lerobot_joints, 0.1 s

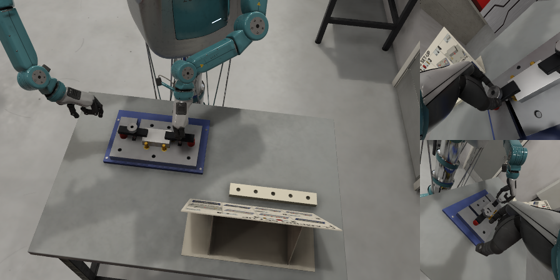R joints 38 103 -87 105 149 -38 -113, 211 -458 182, 0 0 -100, 40 92 0, 41, tips 15 8 124, 15 85 125, 6 43 74. L joints 43 -15 -88 67 8 -67 65, 358 -196 109, 0 0 -100, -90 44 0, 20, tips 15 -21 125, 16 -66 126, 7 -45 70. Torso joints 518. Base. Camera 1033 -456 1180, -47 27 -84, 44 90 4
{"right_j1.pos": 37.6, "right_j2.pos": 102.9, "right_j3.pos": -86.8, "right_j4.pos": 104.8, "right_j5.pos": 149.3, "right_j6.pos": -38.2, "right_j7.pos": -112.6, "right_grip.pos": 43, "right_thumb_x.pos": 15.2, "right_thumb_y.pos": 8.4, "right_thumb_z.pos": 124.2, "right_index_x.pos": 15.1, "right_index_y.pos": 85.2, "right_index_z.pos": 125.0, "right_middle_x.pos": 5.9, "right_middle_y.pos": 43.4, "right_middle_z.pos": 74.0, "left_j1.pos": 42.9, "left_j2.pos": -14.9, "left_j3.pos": -87.7, "left_j4.pos": 66.8, "left_j5.pos": 7.9, "left_j6.pos": -66.6, "left_j7.pos": 65.1, "left_grip.pos": 20, "left_thumb_x.pos": 15.0, "left_thumb_y.pos": -20.9, "left_thumb_z.pos": 124.7, "left_index_x.pos": 16.1, "left_index_y.pos": -66.4, "left_index_z.pos": 125.7, "left_middle_x.pos": 6.8, "left_middle_y.pos": -44.5, "left_middle_z.pos": 69.6, "t1.pos": 518.4, "forward.pos": 0.0, "left.pos": 0.0, "turn_left.pos": 0.0}

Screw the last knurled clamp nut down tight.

{"right_j1.pos": 37.6, "right_j2.pos": 102.9, "right_j3.pos": -86.8, "right_j4.pos": 104.8, "right_j5.pos": 149.3, "right_j6.pos": -38.2, "right_j7.pos": -112.6, "right_grip.pos": 43, "right_thumb_x.pos": 14.8, "right_thumb_y.pos": 8.8, "right_thumb_z.pos": 124.2, "right_index_x.pos": 15.1, "right_index_y.pos": 85.4, "right_index_z.pos": 125.0, "right_middle_x.pos": 5.8, "right_middle_y.pos": 43.5, "right_middle_z.pos": 73.9, "left_j1.pos": 42.9, "left_j2.pos": -15.0, "left_j3.pos": -87.7, "left_j4.pos": 66.8, "left_j5.pos": 8.0, "left_j6.pos": -66.6, "left_j7.pos": 65.1, "left_grip.pos": 4, "left_thumb_x.pos": 9.0, "left_thumb_y.pos": -32.9, "left_thumb_z.pos": 122.7, "left_index_x.pos": 21.1, "left_index_y.pos": -55.4, "left_index_z.pos": 122.7, "left_middle_x.pos": 6.7, "left_middle_y.pos": -44.5, "left_middle_z.pos": 69.3, "t1.pos": 518.4, "forward.pos": 0.0, "left.pos": 0.0, "turn_left.pos": 0.0}
